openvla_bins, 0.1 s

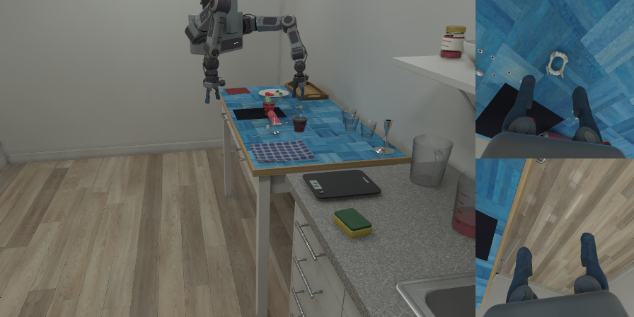R -126 -299 1993, 1 91 41, -58 34 -74, 72. L 352 -359 2306, 1 91 41, 60 32 -73, 55. Base. Camera 1546, -1 -91 -41

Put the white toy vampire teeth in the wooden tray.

128 128 128 128 128 128 255 128 128 128 128 128 128 196 128 128 128
